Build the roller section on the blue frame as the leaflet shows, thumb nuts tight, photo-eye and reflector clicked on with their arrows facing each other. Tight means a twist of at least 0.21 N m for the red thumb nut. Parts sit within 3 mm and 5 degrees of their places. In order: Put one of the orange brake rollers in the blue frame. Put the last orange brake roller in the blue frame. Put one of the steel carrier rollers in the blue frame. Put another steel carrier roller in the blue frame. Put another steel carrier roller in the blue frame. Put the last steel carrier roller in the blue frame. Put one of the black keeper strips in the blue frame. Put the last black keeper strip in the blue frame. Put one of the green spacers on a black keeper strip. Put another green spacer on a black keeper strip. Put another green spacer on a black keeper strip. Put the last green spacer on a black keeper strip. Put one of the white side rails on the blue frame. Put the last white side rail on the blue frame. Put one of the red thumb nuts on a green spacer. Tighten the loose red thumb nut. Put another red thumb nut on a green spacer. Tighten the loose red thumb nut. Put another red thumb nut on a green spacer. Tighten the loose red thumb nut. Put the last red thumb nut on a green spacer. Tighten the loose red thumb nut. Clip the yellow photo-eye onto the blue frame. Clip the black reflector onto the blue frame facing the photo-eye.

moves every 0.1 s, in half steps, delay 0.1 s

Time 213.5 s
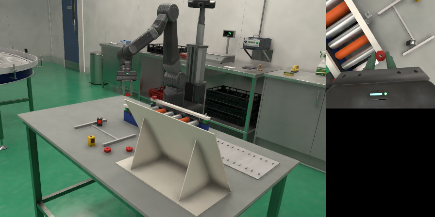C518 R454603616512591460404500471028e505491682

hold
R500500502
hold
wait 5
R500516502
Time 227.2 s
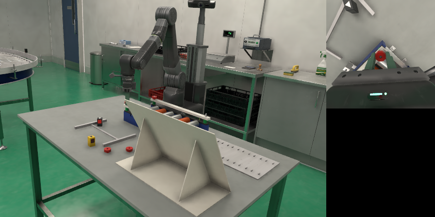C518 R454616616500600500506500600028e502496666

R500498500500614500500
R500498502500614500500
R500498502500612500500
R500498502500612500500
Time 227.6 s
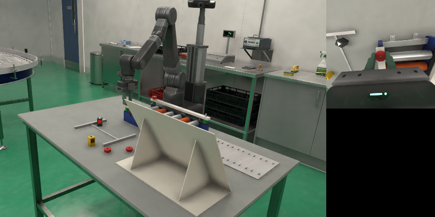C518 R454616616500600500579500561028e502496666

R500498502500614500500
R500496502500606500500
R500496502500566500500
hold
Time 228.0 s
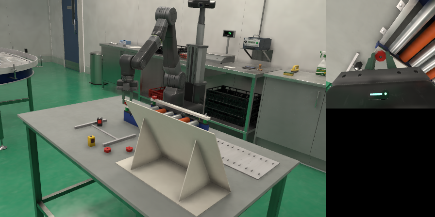C518 R454616616500600500598500482028e502496666

hold
hold
R500496502500500500515
R500496502500500500509
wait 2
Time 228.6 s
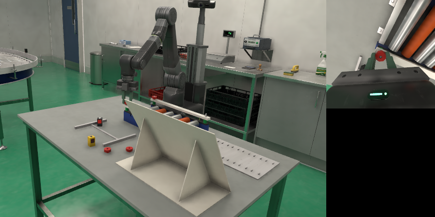C518 R454616616500600500596500473028e502496666

R502498502
hold
hold
hold
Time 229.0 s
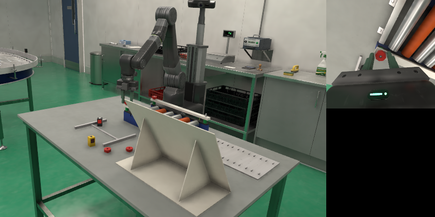C518 R454615616500600500596500473037e503496666

R500500502500474500500
R500500502500430500500
R500498502500398500500
R502498502500388500500
